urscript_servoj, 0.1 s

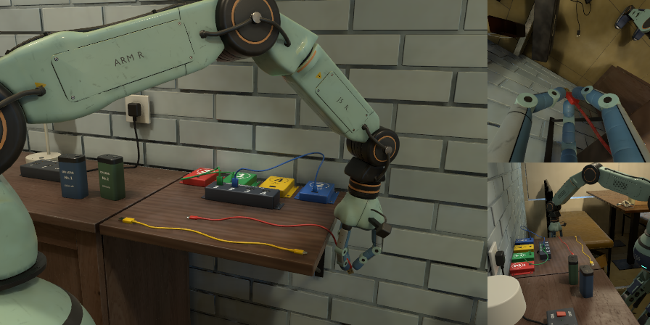R joints 47 58 67 14 52 -143, 396 -448 740, 1 9 -100, 5 99 9, 12, tips 0 -13 147, 12 7 147, -12 7 147. Torso joints 229. Base. Camera -418 -411 1159, 94 22 -26, 23 -97 1
servoj([0.8223, 1.0197, 1.1771, 0.2468, 0.9019, -2.5011])
rq_move(234)
set_thumb([0.000, -0.013, 0.147])
set_index([0.012, 0.007, 0.147])
set_middle([-0.012, 0.007, 0.147])
set_torso([0.229])
set_base([0.000, 0.000, 0.0000])

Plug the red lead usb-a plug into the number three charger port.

servoj([0.8236, 1.0187, 1.1768, 0.2465, 0.9035, -2.5021])
rq_move(246)
set_thumb([0.000, -0.010, 0.146])
set_index([0.008, 0.004, 0.146])
set_middle([-0.009, 0.005, 0.146])
